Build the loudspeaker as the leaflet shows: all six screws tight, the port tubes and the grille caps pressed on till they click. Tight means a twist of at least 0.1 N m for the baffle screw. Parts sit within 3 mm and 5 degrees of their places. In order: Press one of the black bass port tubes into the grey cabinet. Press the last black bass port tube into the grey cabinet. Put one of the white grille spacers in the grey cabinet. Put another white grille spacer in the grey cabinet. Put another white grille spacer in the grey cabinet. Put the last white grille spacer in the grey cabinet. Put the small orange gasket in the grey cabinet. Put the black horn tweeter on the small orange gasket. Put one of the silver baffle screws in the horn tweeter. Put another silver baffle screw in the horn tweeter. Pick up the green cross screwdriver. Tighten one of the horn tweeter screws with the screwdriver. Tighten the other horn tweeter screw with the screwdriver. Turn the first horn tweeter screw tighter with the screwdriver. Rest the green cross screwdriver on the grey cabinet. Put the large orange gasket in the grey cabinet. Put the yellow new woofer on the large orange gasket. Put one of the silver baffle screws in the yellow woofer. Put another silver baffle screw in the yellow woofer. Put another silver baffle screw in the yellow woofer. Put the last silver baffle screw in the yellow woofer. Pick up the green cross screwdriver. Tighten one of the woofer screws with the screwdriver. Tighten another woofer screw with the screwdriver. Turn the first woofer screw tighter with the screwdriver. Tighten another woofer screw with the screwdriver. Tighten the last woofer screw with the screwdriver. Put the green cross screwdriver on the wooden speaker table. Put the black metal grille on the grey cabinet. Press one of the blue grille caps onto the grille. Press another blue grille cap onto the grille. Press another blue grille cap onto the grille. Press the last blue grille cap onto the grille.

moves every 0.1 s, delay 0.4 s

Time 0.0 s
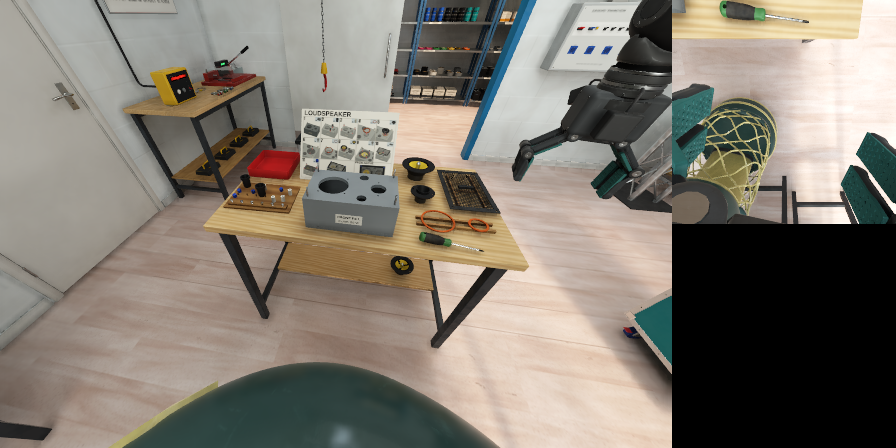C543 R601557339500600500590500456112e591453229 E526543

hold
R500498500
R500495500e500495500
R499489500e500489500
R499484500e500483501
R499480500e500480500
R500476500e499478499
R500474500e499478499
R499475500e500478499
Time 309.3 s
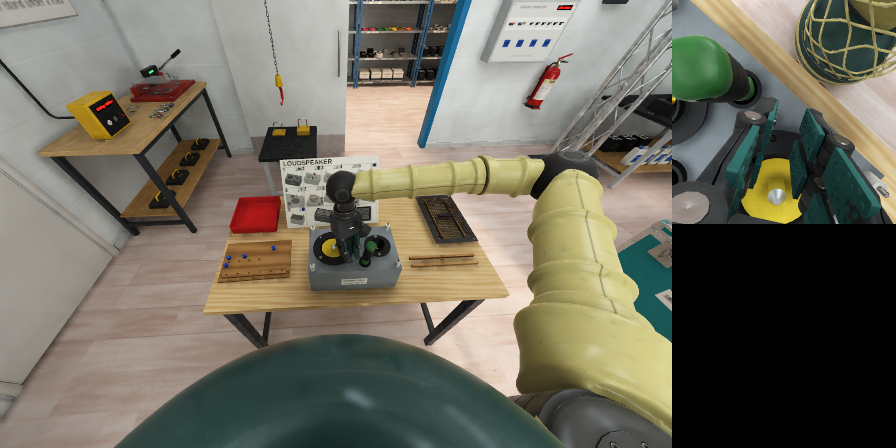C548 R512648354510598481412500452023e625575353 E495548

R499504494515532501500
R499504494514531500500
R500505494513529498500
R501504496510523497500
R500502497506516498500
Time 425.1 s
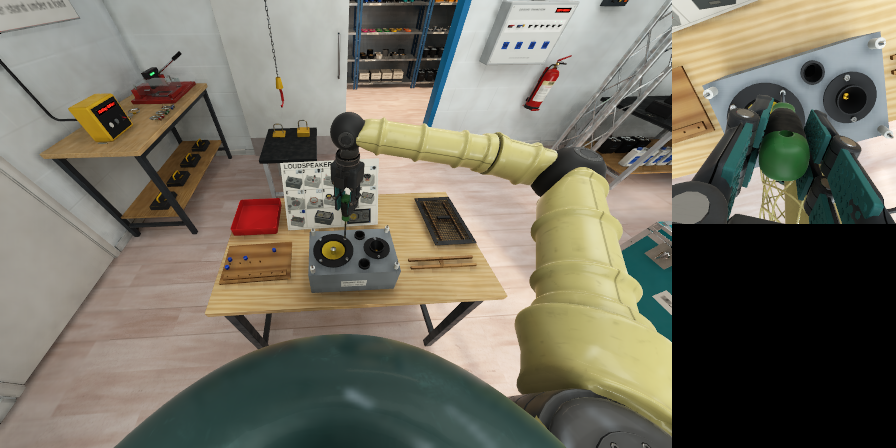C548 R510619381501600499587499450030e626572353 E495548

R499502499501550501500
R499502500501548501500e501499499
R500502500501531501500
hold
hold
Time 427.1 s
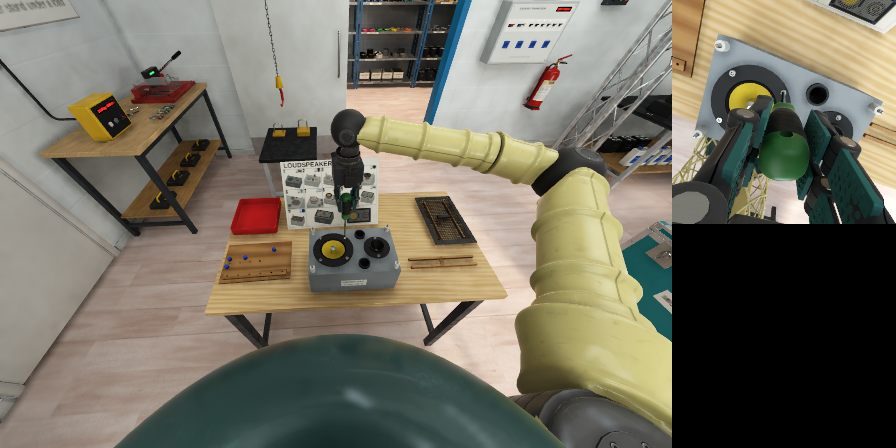C548 R509619381500600500597500523030e626573353 E495548

R500503500500521500500e502501499
R500502500501541500500e502500499
R501502500501550500500e502502499
R500502499501552500500
R500502499501542500500e502500499
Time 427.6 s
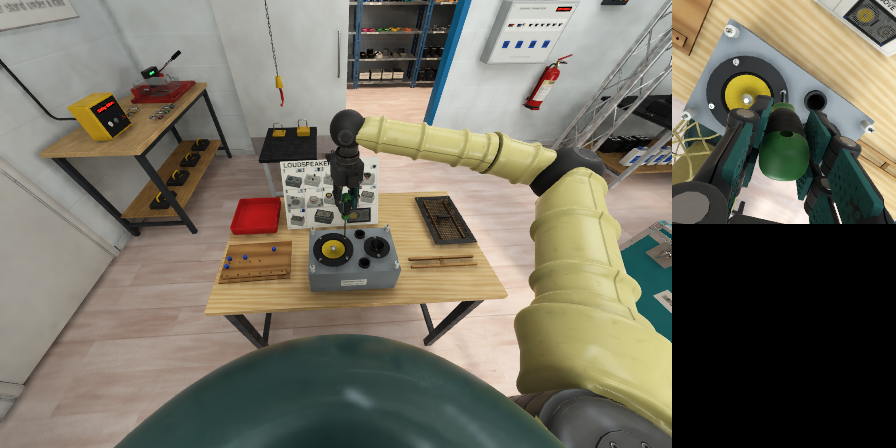C548 R509619381501600500593500536030e626573353 E495548

R500502500500522501500
R500502501500507501500
hold
hold
R499502499501521500500e501500499
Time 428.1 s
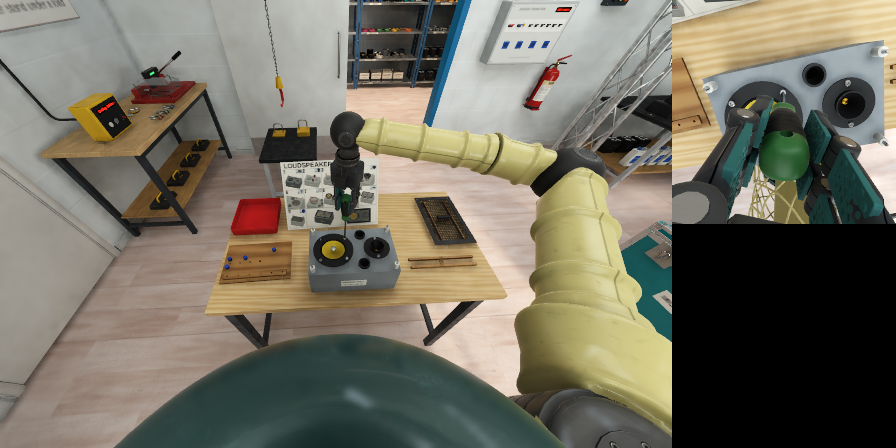C548 R510620381501600500589499455030e626573353 E495548

R499502499501543500500e501500500
R499502499501552500500
R500502500501549501500e503498498
R500502500501531501500
hold
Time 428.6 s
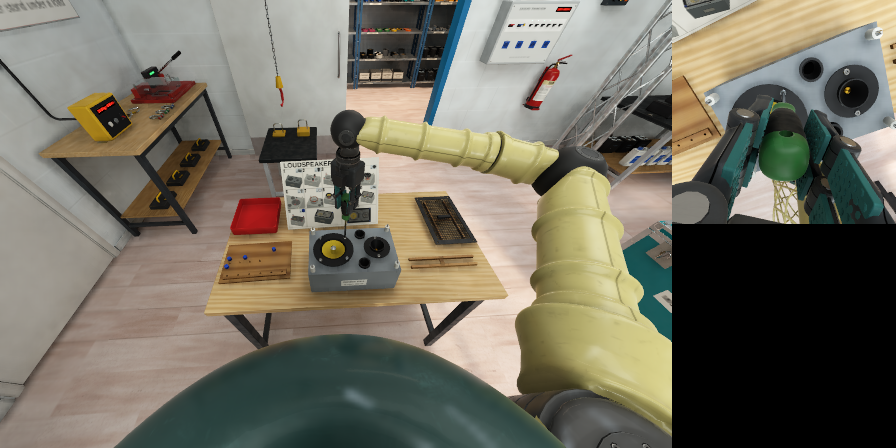C548 R510618381501600500577499436030e626571353 E495548

hold
hold
R499499500501482500500
R499496501500463500500e501500500
R500496501500456501500e499503500
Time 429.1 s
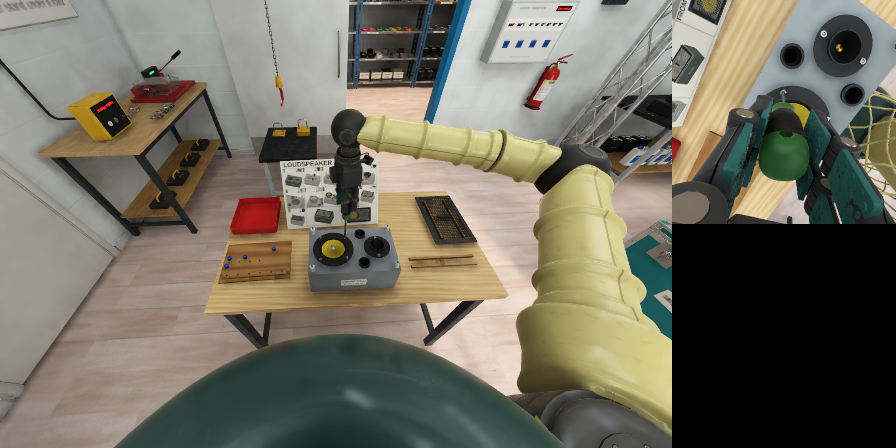C548 R510619381500600499531499405030e626571352 E495548

R500498501500455501500e500505500
R500500500500455500500
R499500500500455500500e498502501
R498500500500455500500
R498499500500455500500e499504501
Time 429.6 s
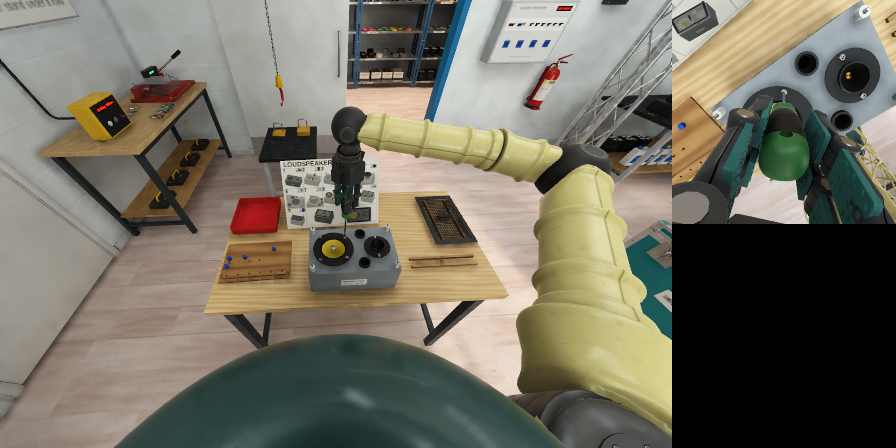C548 R510617381500600500573500432030e627570352 E495548

R498499500500454500500
R499501500500457500500e498504501
R500501500500474500500
R499501500500491500500
R499502500
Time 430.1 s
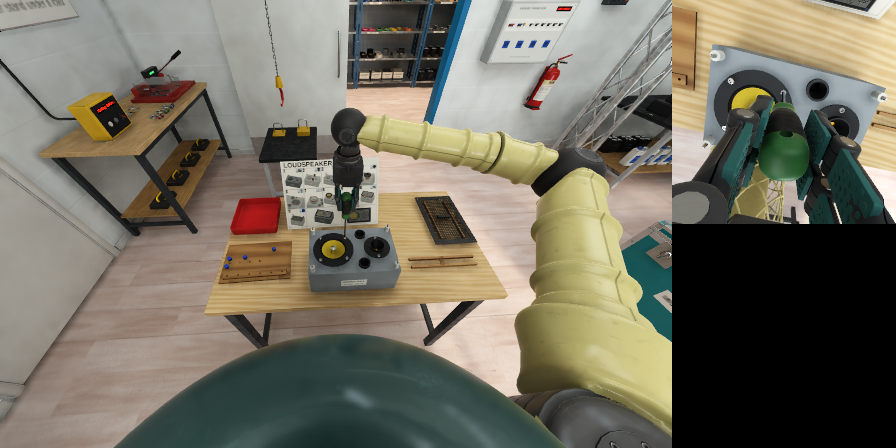C548 R510619381500600500600500510030e626573353 E495548

R499504500500503500500
R500504500500521500500e502502499
R500502500501541500500e502501499
R501502499501550500500
R501502499501552500500e504499498
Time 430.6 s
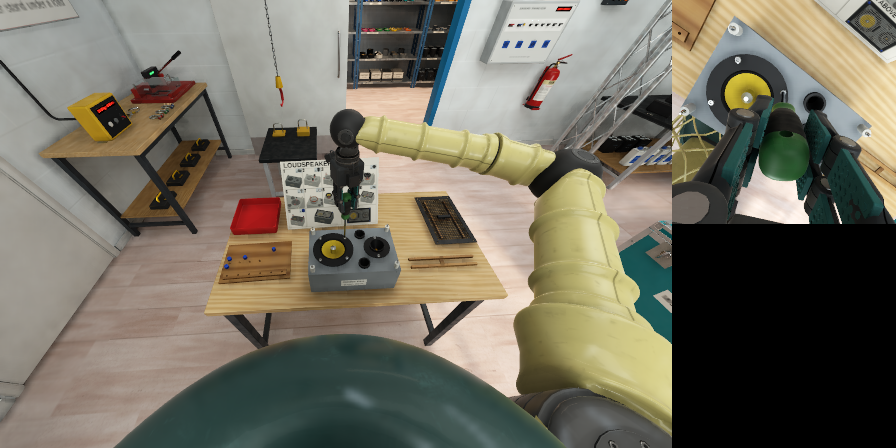C548 R509619381500600500591500541030e625574353 E495548

R500502500500543501500
R499502500500524500500
hold
hold
R501502500
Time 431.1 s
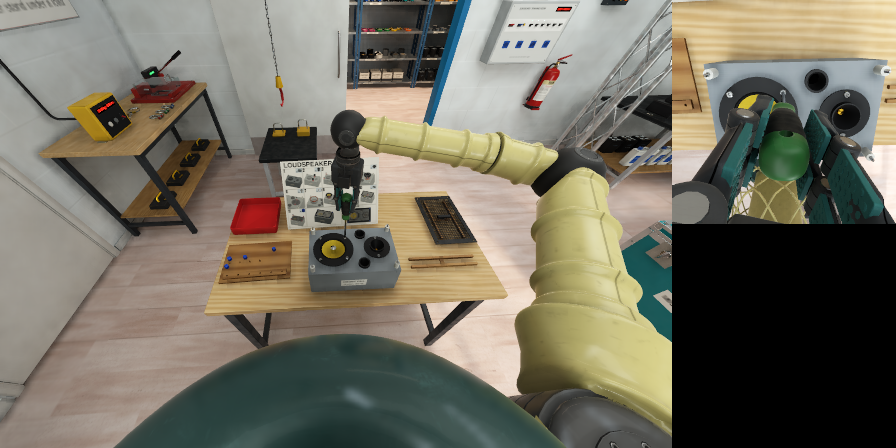C548 R510619381500600500595500468031e626573353 E495548

R501502500500504501500
R500502500500515500500e500503500
R500501500500527500500
R499501500500533500500e500501500
R500501499500531500500
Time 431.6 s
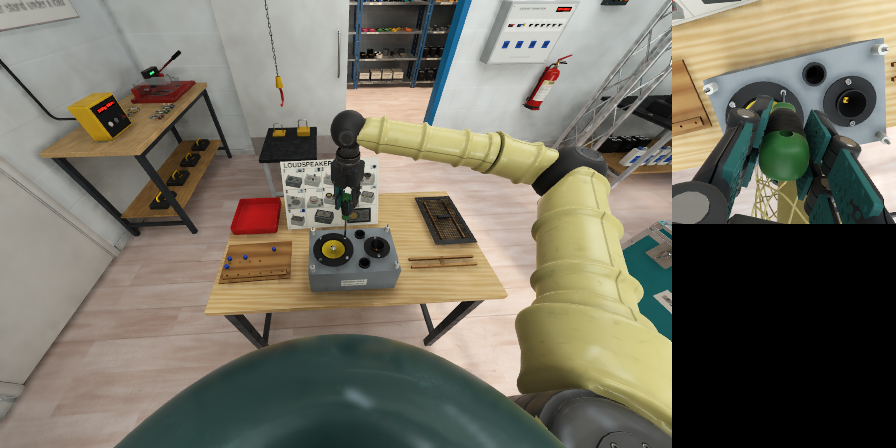C548 R510619381500600500590500456030e626572353 E495548

R499501499500520500500
R500501500
hold
hold
R499501500
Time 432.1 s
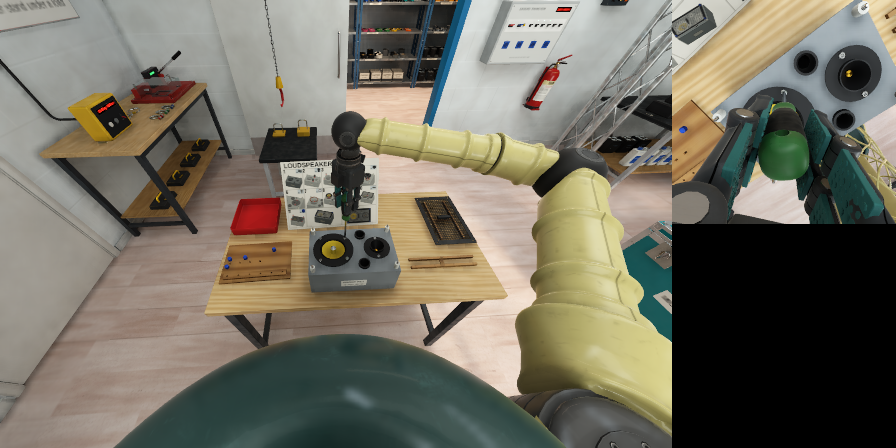C548 R510620381500600500562500422031e627573353 E495548

hold
hold
hold
hold
hold
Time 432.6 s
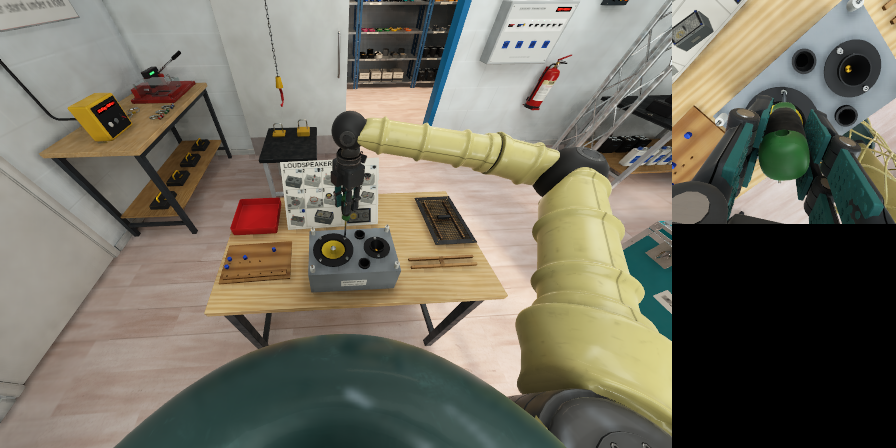C548 R510620381500600500560500420030e627572352 E495548

hold
R500501500500497500500
R500500500500494500500
R500497500500495500500
R499494499500497500500e500500500
R499489498500494500500e497497501
R498487497500487499500e499495501
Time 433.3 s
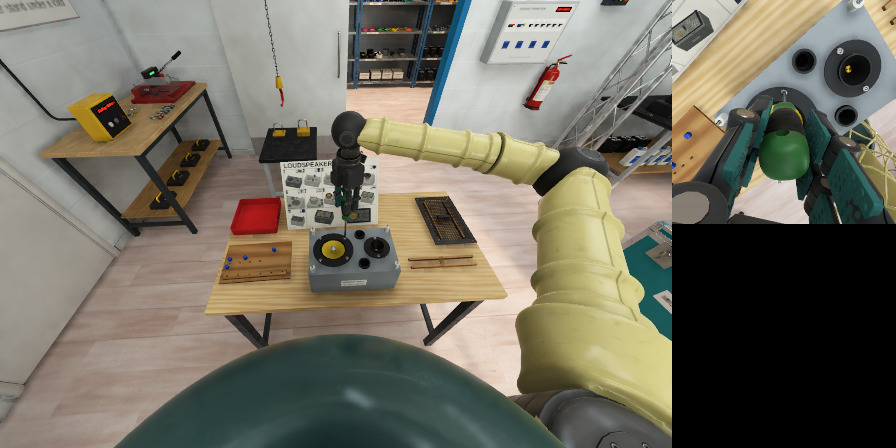C548 R510620381500600500560500420030e627572352 E495548

R496489495500476500500e496495502
R494496492500465500500e497501502
R493497491500455500500e496504503
R492497490499448500500e494503504
R492498488499445500500e493503504
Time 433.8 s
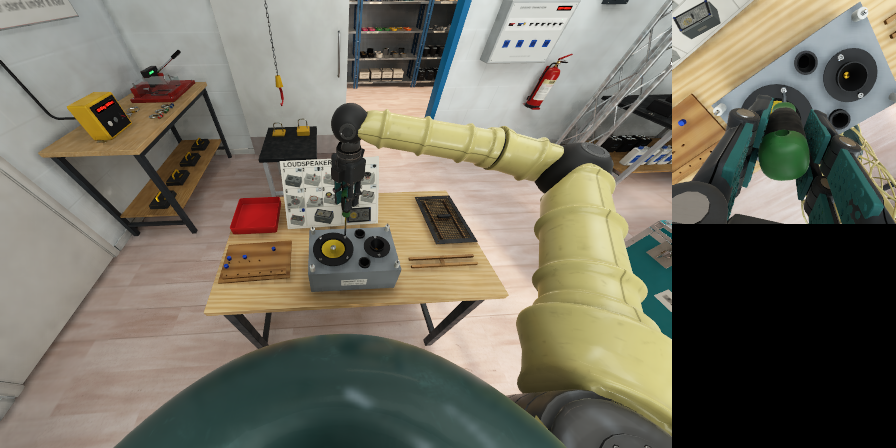C548 R510615380500600500571500430030e626570352 E495548

R492498488500444500500e496504503
R492497488500444501500e494502503
R491497489499445500500e494500504
R491498489499445500500e494502504
R491499489500444500500e494505504
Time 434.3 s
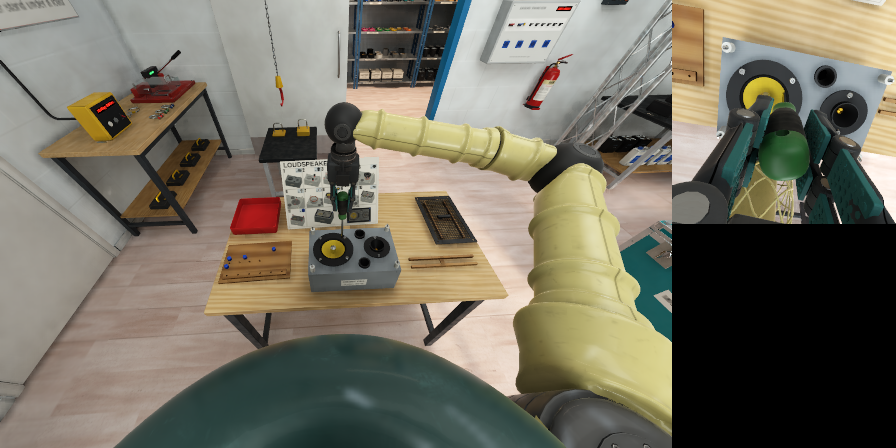C548 R507614376500600500600500496030e624571354 E495548

R492500488500444500500e493506504
R493499488500444500500e494505504
R492501488499444500500e494506504
R491500489499445501500e493505504
R492501489499445500500e493504504
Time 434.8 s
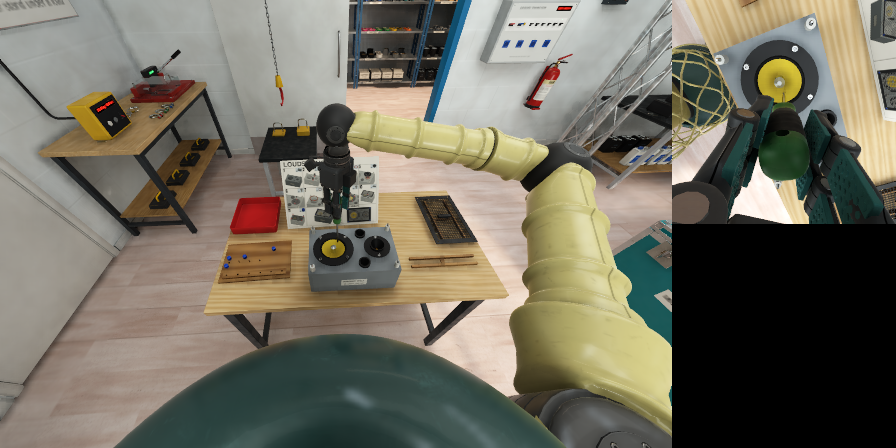C548 R502612369500600500545500589030e620572356 E495548

R492500488500444500500e493502504
R492501488500444501500e494505503
R492502488500445501500e494507503
R492502489499445500500e493506504
R492502489499444500500e491505504
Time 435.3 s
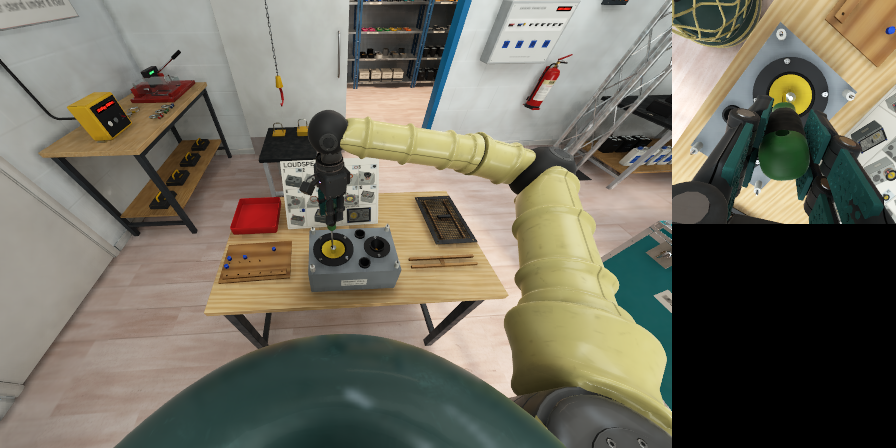C548 R498613363500600500446501584030e617575358 E495548

R492500489500444500500e491503504
R492501488500444500500e493505504
R492502488500445500500e492506504
R492501489499446501500e493501503
R492501490499451500500e495486503
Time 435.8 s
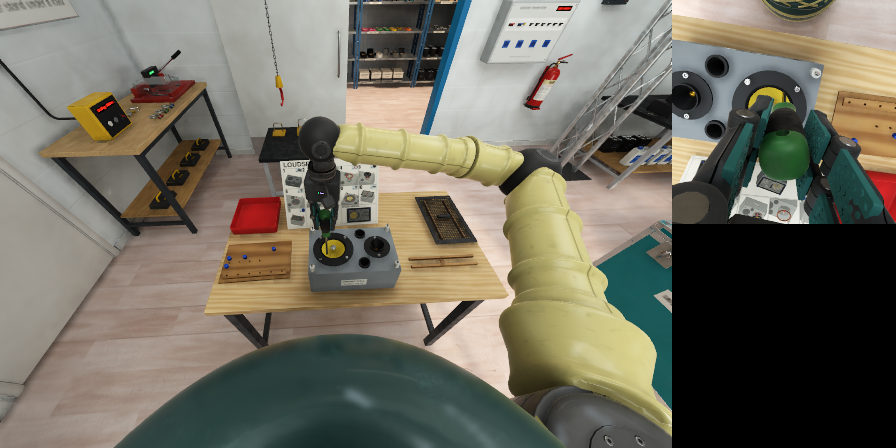C548 R494614357500600499400500497030e612578360 E495548

R494501491500458500500
R495500493500467500500
R497500495499476501500e497500501
R499500497500487500500e498503502
R500500499500496500500
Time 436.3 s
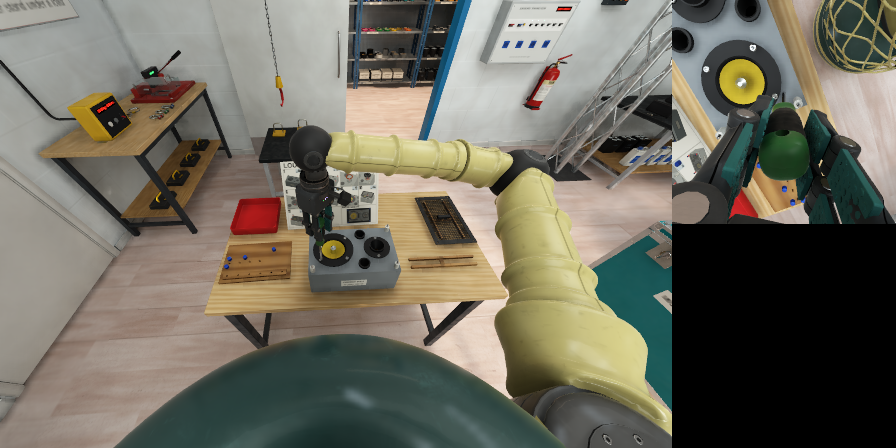C548 R490615352500600499441499419030e608578362 E495548

hold
hold
R500503514
R501506526
R501507521
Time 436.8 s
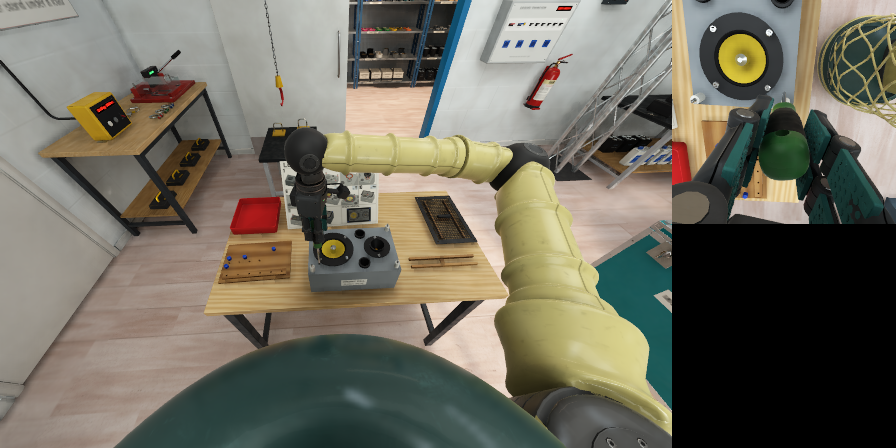C548 R489615349500600500483500401030e607576363 E495548

R501506508e502506499
R500505500e500509500
R500505499501503500500e500505499
R500503499500521500500e500500500
R499502499500540500500e499497500
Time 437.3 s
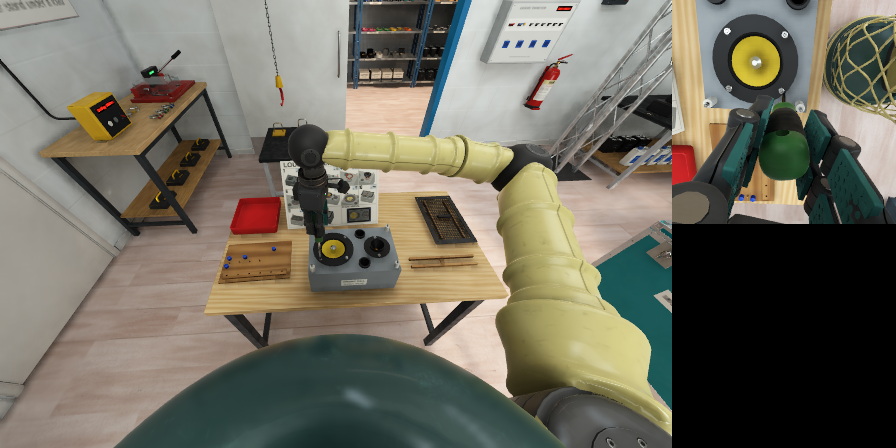C548 R489617356500600499483499401030e608576362 E495548

R499502498500548499500e498500501
R499502499500550500500e499498500
R499502499500551500500e499499500
R498502499500551500500
R498502499500550500500e499496501
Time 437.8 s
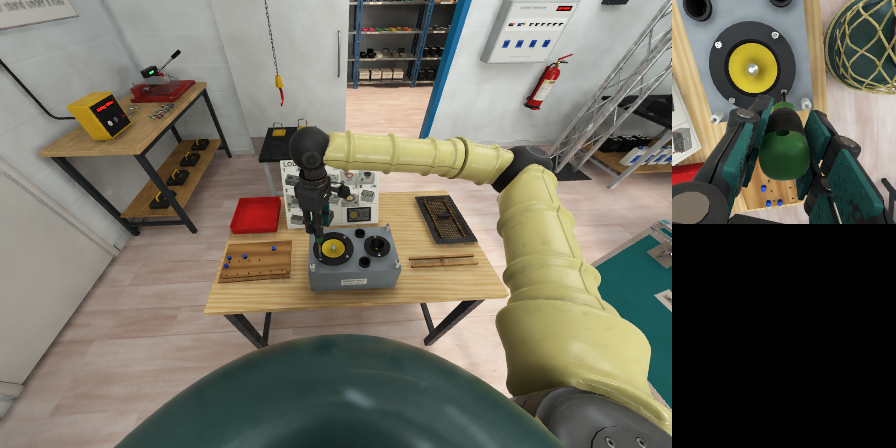C548 R489618356500600500455500411030e608577362 E495548

R498501499500550500500e500501500
R498501499500551500500
R498501500500551501500e500497500
R498501500500550501500e500501499
R498501501500551501500e500501500
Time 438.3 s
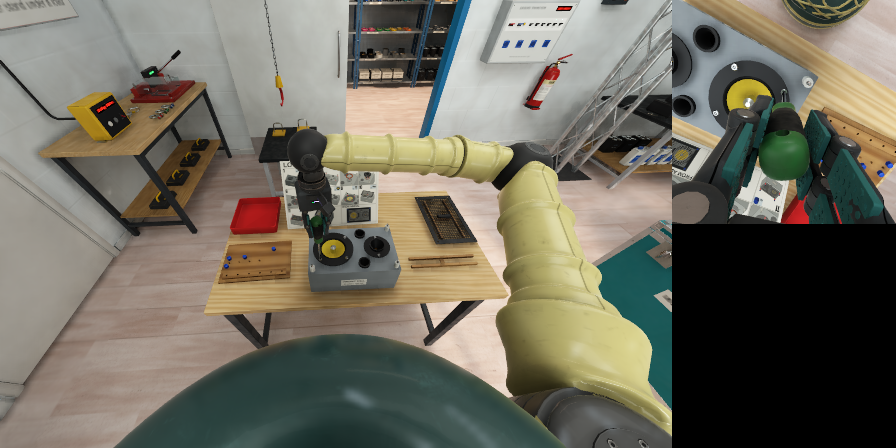C548 R488618356500600500401500484030e608575363 E495548

R498501501500552500500e499498500
R499501501500545500500
R499501500501525500500
hold
hold
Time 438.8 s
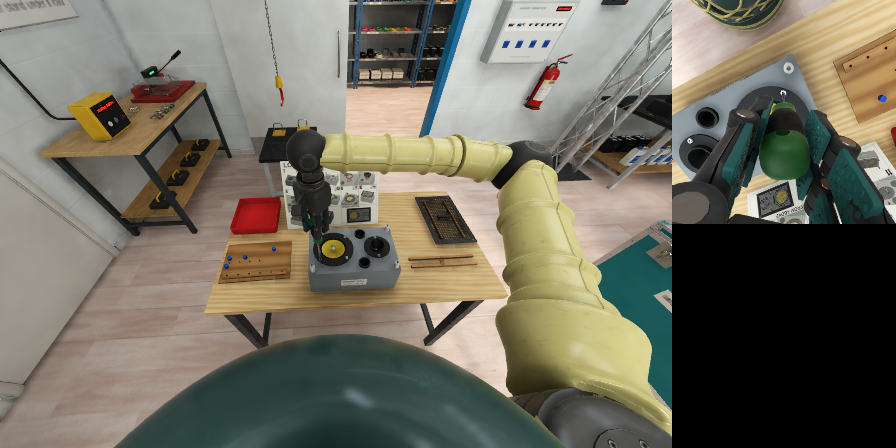C548 R488619356500600500429500570030e607575363 E495548

R500501501
R500501501500508501500e503504499
R500501501500527501500e503503499
R500501501500544500500e500501500
R499501501500550500500
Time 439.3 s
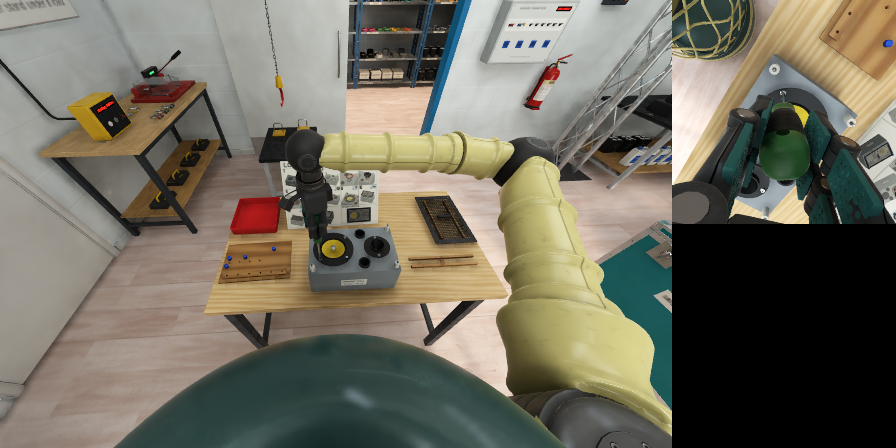C548 R487619356501600500464500593030e607572363 E495548

R499501501500543500500e500496500
R499501500500524500500
hold
hold
hold
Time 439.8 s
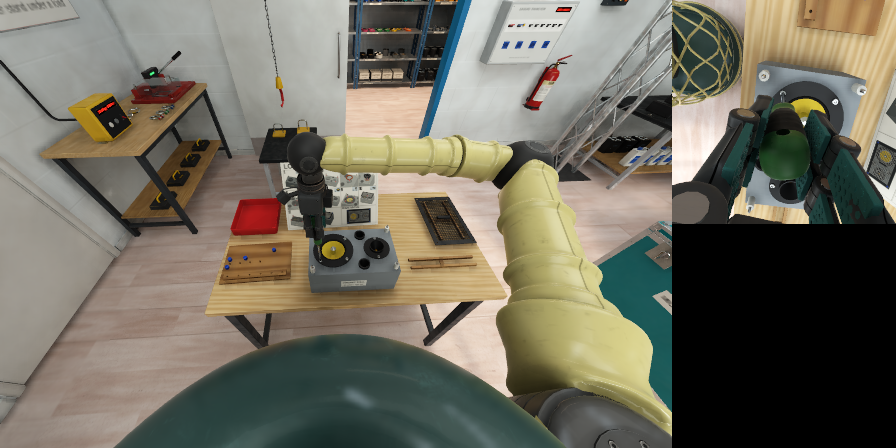C548 R488621357500600500518500598030e607574362 E495548

R500501500500521500500e501500499
R500501501500543500500e502499500
R501501501500551500500e502499499
R500501501500548501500e501498499
R500501499500531500500
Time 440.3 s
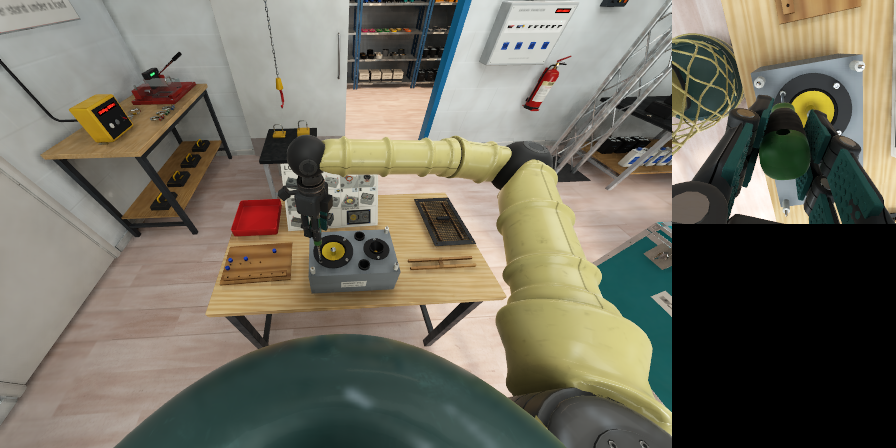C548 R487622357500600500538500592030e607574363 E495548

hold
hold
hold
R500501500499520501500e503502499
R501501500500540501500e503501499
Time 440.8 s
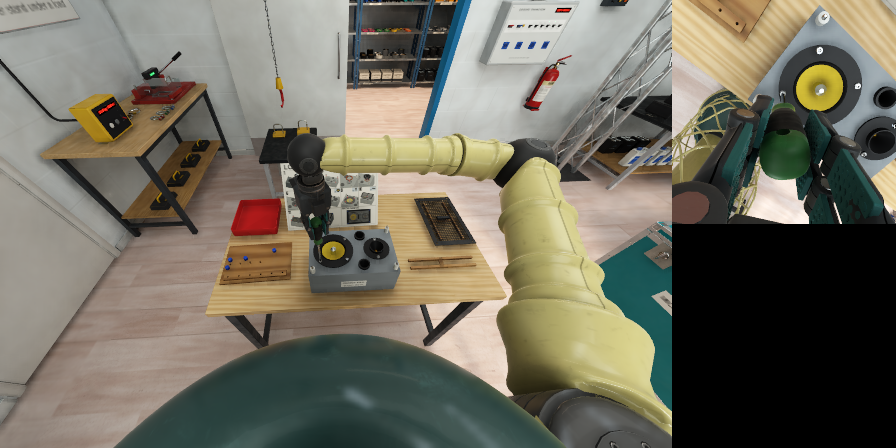C548 R488621357500600500590499544030e607572363 E495548

R500501500500548501500
R500502500500546501500e503499499
R499502500500530501500
hold
hold
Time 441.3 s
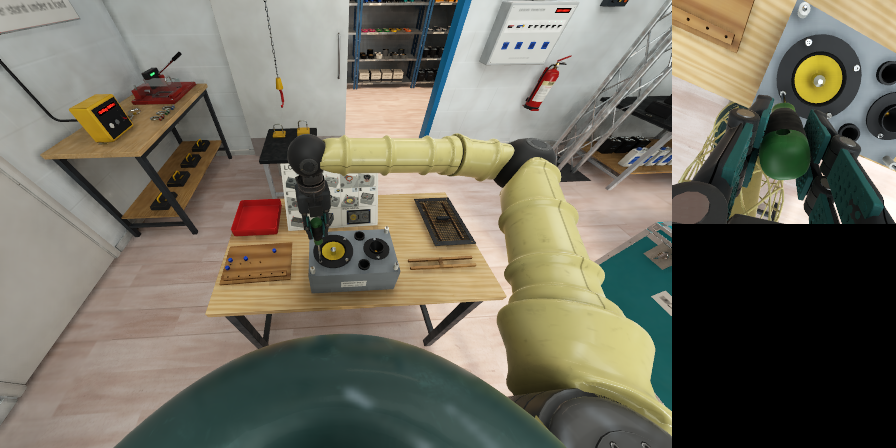C548 R488623357501600500599499513030e608574362 E495548

hold
R499501500500498501500
R500499500500495501500
R499497500500496501500
R499494500500497501500
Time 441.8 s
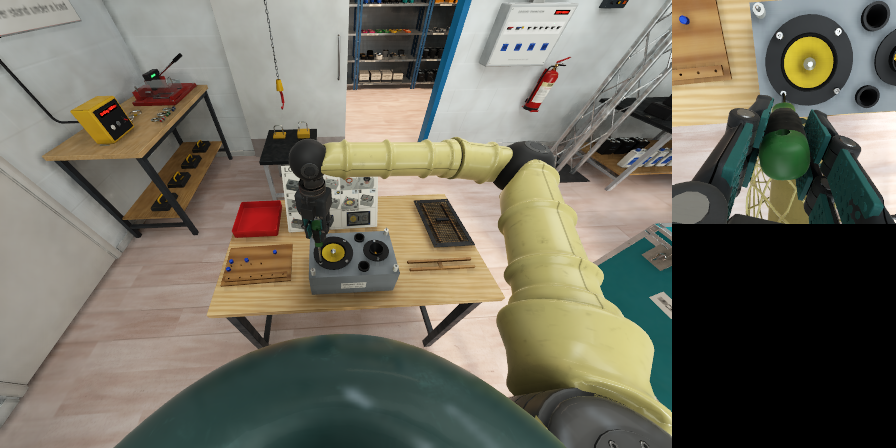C548 R488624357501600500596499471030e608574362 E495548

R499489501500493501500
R500487503500487500500e500496500
R499490505500476500500e498499501
R499496507500465500500e498502501
R499500509500457500500e499503500
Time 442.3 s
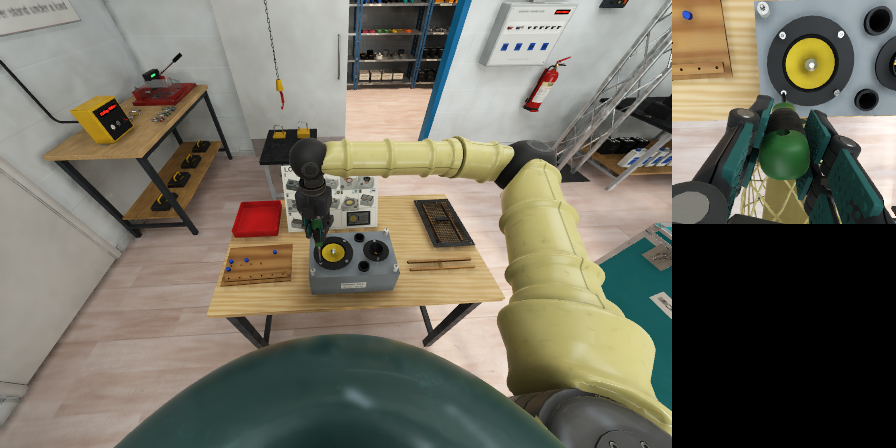C548 R488623357500600500597500476030e608573362 E495548

R500499510500453500500e499503500
R499498510500452500500e499502500
R499501509500452500500e499504501
R499499510500451500500e499502501
R499500510500451500500e498504501
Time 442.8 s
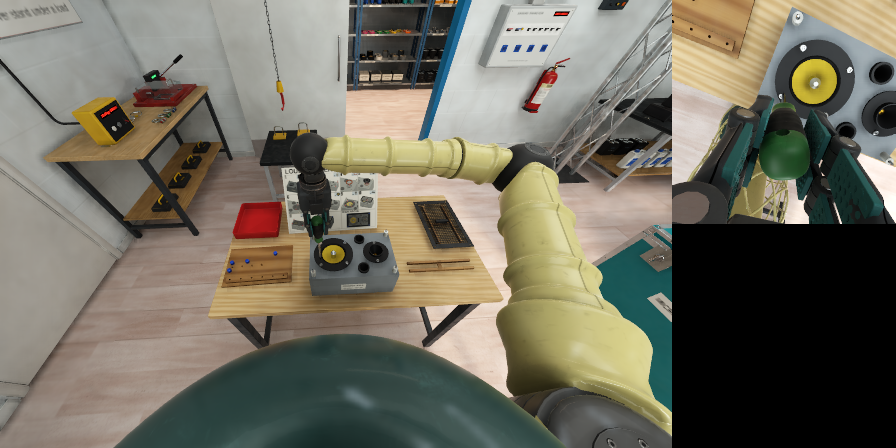C548 R488623360500600500596500526030e608577362 E495548

R499496511500452500500e498500501
R499499510500452500500e499501501
R499500509500451500500e499503500
R499498510500451500500e499502500
R499498511500452501500e499500500
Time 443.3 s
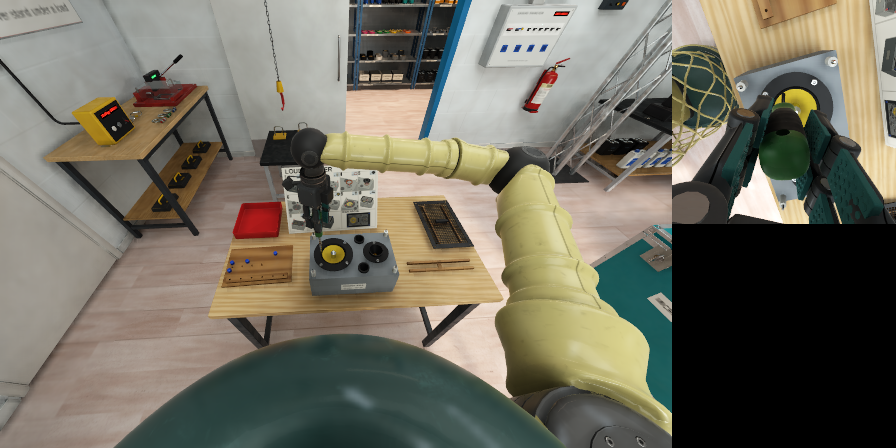C548 R488622366500600500539500592030e608578362 E495548

R499502509500452500500e499503501
R500500510500451500500e499503501
R499496511500451500500e499500501
R499497510500452501500e498500501
R499499509500452500500e499501501
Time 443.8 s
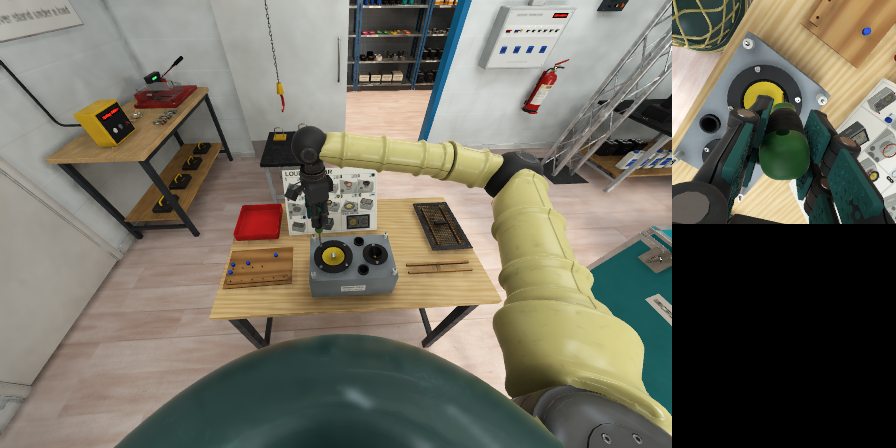C548 R487624372500600500452500588030e607581363 E495548

R499500510500451500500e498502501
R499499511500451500500e498500501
R499500510500452500500e498501501
R499500509500451500500e498501501
R499500510500452501500e498501501
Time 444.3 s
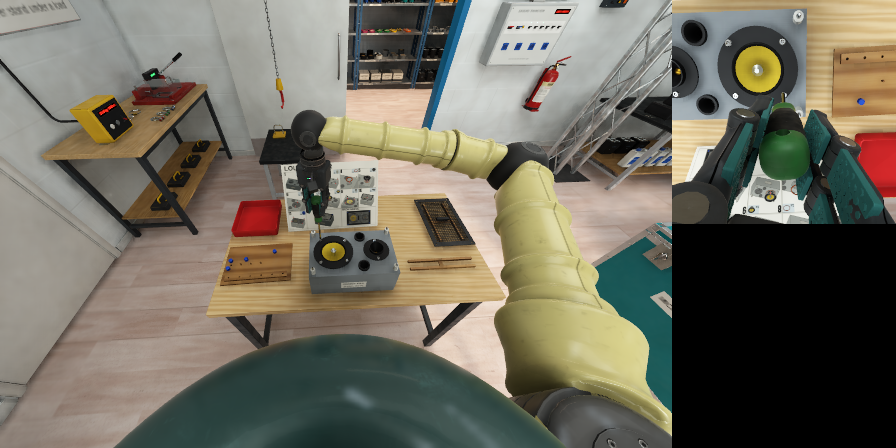C548 R487617377500600500401500517030e606575363 E495548

R499500510500456501500e499501500
R499500508500462500500e498501501
R499500505500470500500e498501501
R499500503500480500500e499500500
R500500502500490500500
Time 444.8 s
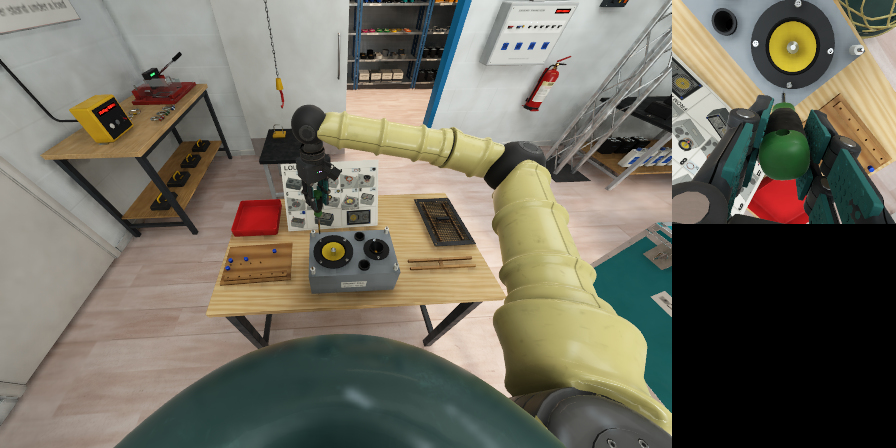C548 R487617383500600500426500433030e605575364 E495548

hold
hold
hold
R502503486
R504507475e508504497
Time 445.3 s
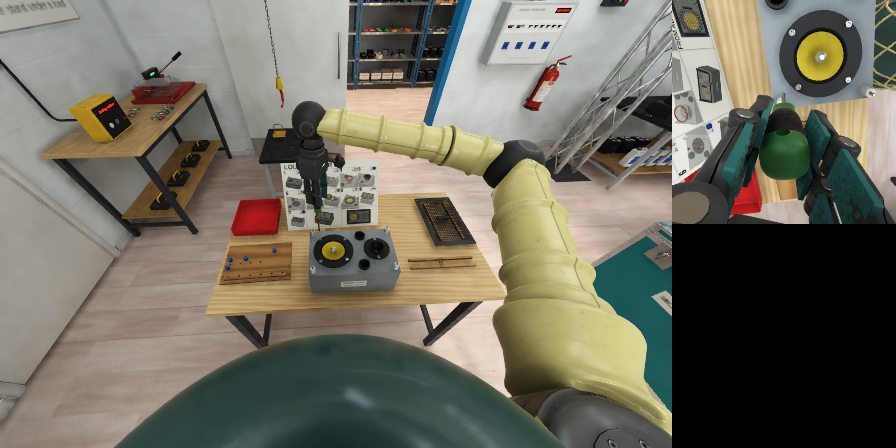C548 R487616386500600500465500406030e604574364 E495548

R503507480
R501506493
R500506500
R500506501500503500500
R500503499500521500500e500503500
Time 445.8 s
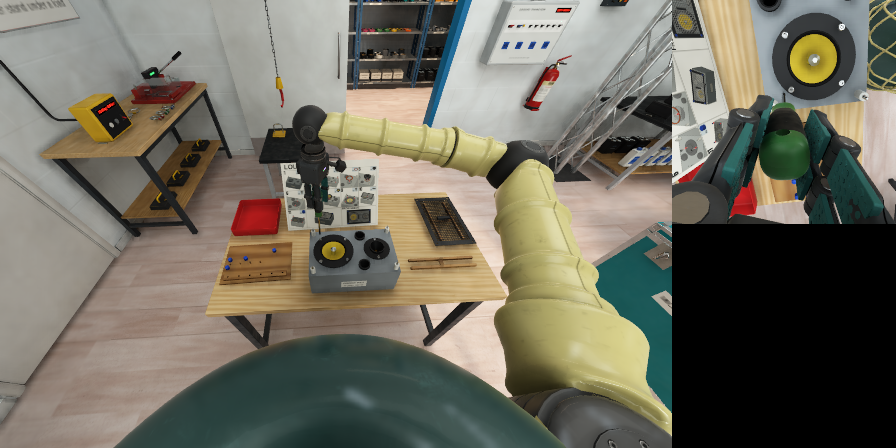C548 R488617381500600500465500406030e606575363 E495548

R500503498500541500500e499504500
R499503499500550499500e499501501
R498503499499552499500e497498501
R497503499500552499500e498500501
R498503499500552500500e499499501
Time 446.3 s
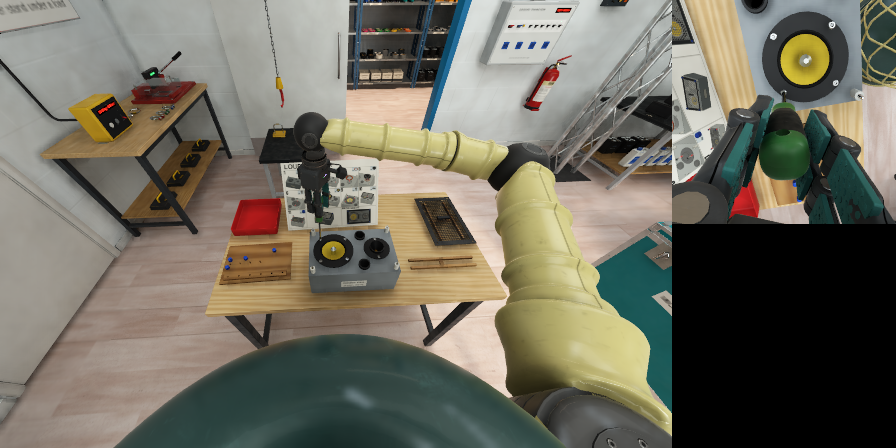C548 R488619379500600500454500411030e607576363 E495548

R498503500500552500500e499500500
R498503500500552500500e499500501
R498502501500552500500e499500501
R498502501500552500500e499500500
R498502500501551500500e498501501
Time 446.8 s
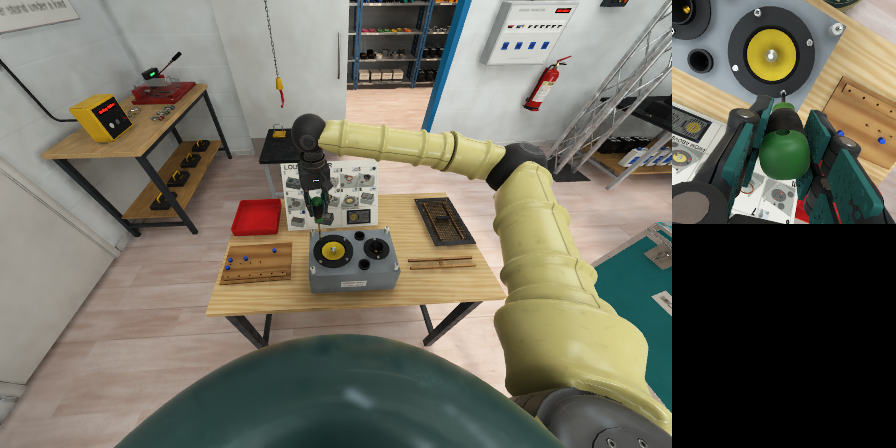C548 R487620378500600500401500485030e606575363 E495548

R498502501501551500500e499500501
R498502502500551500500
R498502502500552500500e499499500
R499502501501552500500e500501500
R500502501501551500500e501501500
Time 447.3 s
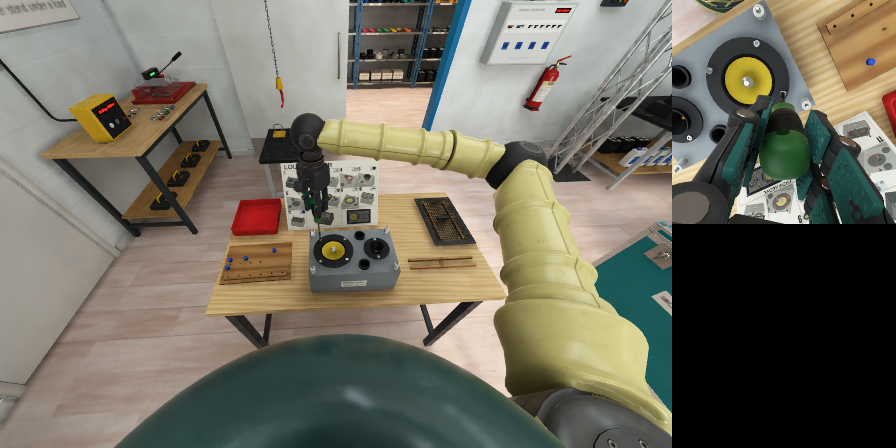C548 R486620379500600500431500572030e605575364 E495548

R500502502500551500500
R500502502500552500500e500500500
R500502501500552500500
R501502501500551500500e501501499
R501502501500551500500e503501499
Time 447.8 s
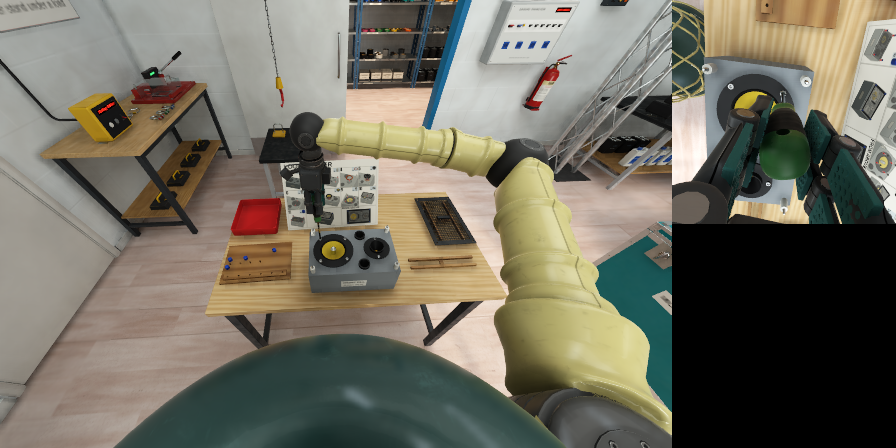C548 R486621379500600500519500598030e605574364 E495548

R501502500501551500500e502502499
R501502500500551500500e503498499
R501502500500552500500e502500499
R501502500500552500500e503498499
R501502499501551500500e503501499
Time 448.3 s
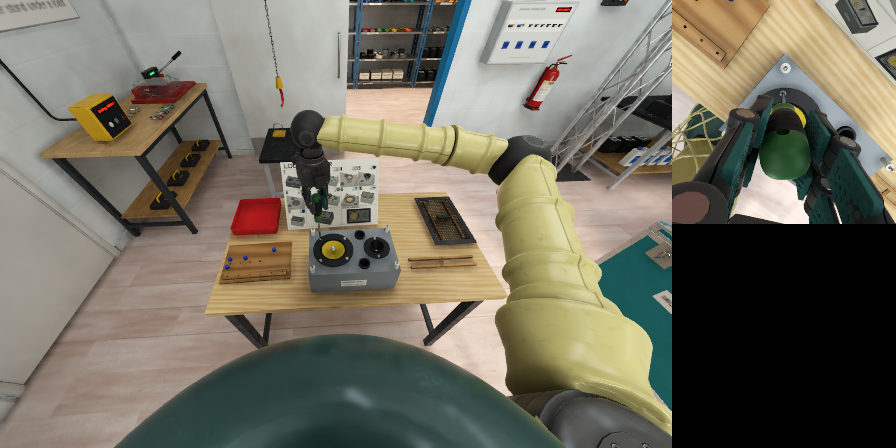C548 R487619380500600500587500549030e605572364 E495548

R501502499501551500500e503499499
R501502499501551500500e503500499
R500502499500552500500e503499499
R500502499500547500500e502498499
R500502499501528500500
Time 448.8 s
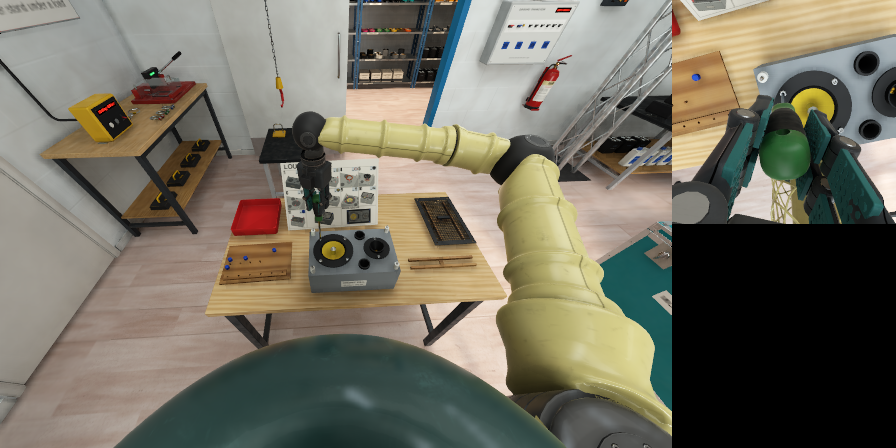C548 R488620380500600500586499449030e606571363 E495548

hold
hold
R500502501500500501500
hold
R499502500
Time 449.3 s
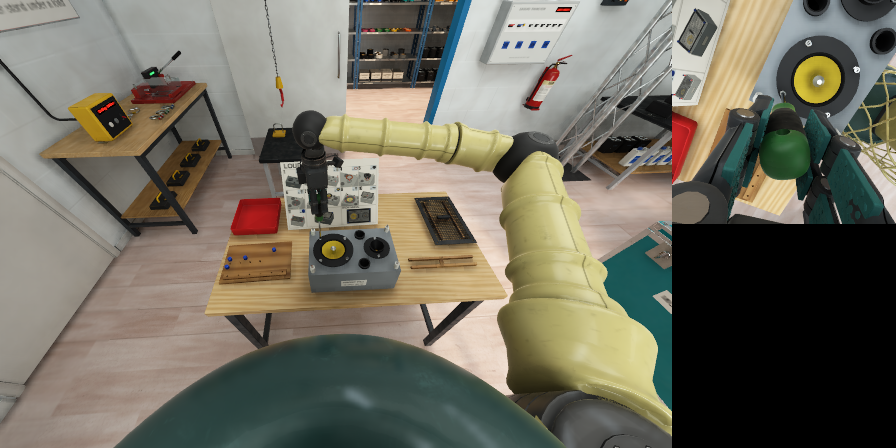C548 R488619380501600499522499402030e607569363 E495548

R499501500501495500500
R499498501500479500500e500500500
R499496502500463500500e501500500
R499496501500453500500e499502501
R498497501501449501500e499502501
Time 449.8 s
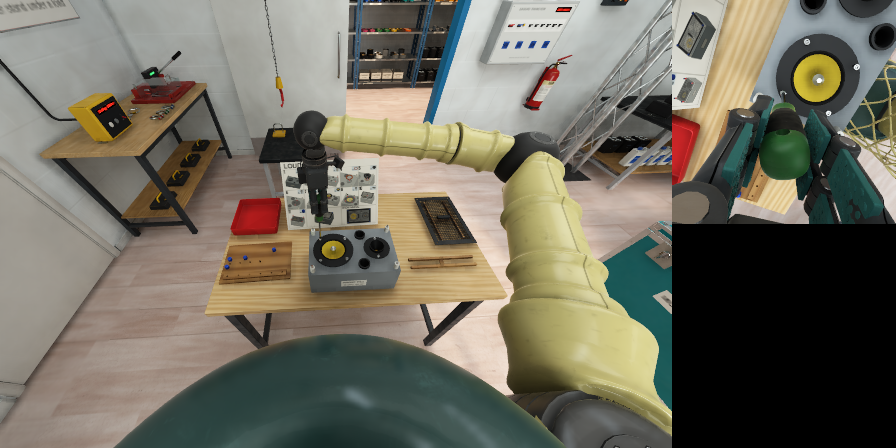C548 R488619380500600499520499402030e607569363 E495548

R498500500500448500500e499503500
R499501501500448500500e499503500
R498501500499447500500e497506501
R497497501500447500500e497502501
R497499499500448500500e498501501
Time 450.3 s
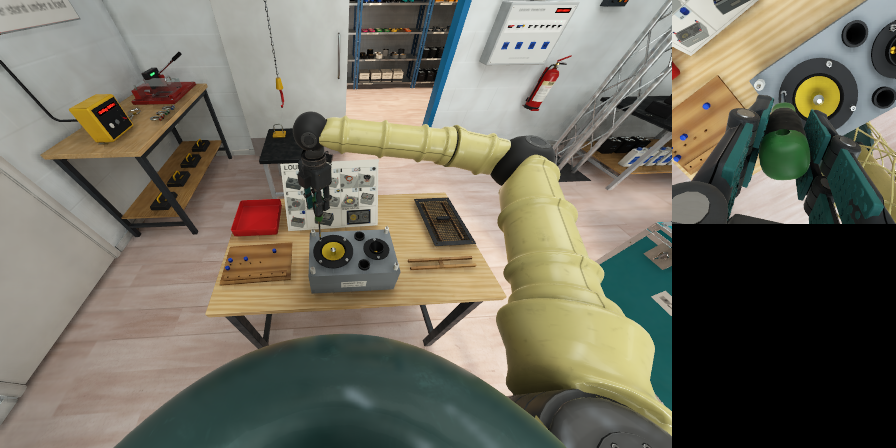C548 R488621380500600500576500435030e606573363 E495548

R498500498500448500500e498504501
R498499499500448500500e499501501
R498502499500447500500e498503501
R498500499500447500500e499503500
R499499498500448500500e499503500
